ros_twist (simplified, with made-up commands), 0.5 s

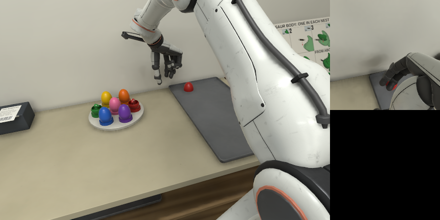R 785 -291 114, 0 1 -100, 37 -93 -1, 56, tips 22 28 177, 34 105 178, 9 105 178, -14 57 94, -31 56 85. Base. Camera 42 215 521, 70 -47 -55, -59 -81 -6

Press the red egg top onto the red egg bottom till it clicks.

twist: {linear: {x: -0.016, y: -0.226, z: -0.032}, angular: {x: 0.00, y: 0.00, z: -0.32}}
gripper: {position: 0.056}
thumb: {thumb_x: 0.000, thumb_y: 0.000, thumb_z: 0.000}
index: {index_x: 0.000, index_y: 0.000, index_z: 0.000}
middle: {middle_x: 0.000, middle_y: 0.000, middle_z: 0.000}
ring: {ring_x: 0.000, ring_y: 0.000, ring_z: 0.000}
little: {little_x: 0.000, little_y: 0.000, little_z: 0.000}
cmd_vel: {linear: {x: 0.000, y: 0.000}, angular: {z: 0.000}}
